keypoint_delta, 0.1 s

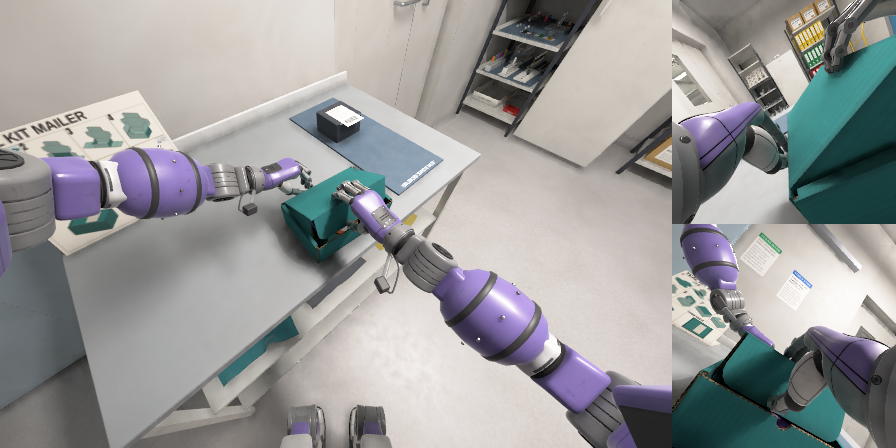R 19 433 348, -46 65 60, -39 -76 52, 57, tips 15 11 124, 21 83 125, 4 83 125, -13 82 122. L -82 483 459, 42 88 23, -66 47 -58, 3, tips 15 -37 124, 20 -55 125, 4 -56 125, -12 -57 121. Base. Head 0 54. Camera 1373, 0 81 58, 100 0 0

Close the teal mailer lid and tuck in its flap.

R502505498491482512509518488t501522497i499487499m500493499r500496500 L500500500502499503496503498t500500500i500501500m500500501 B500500500 E501500
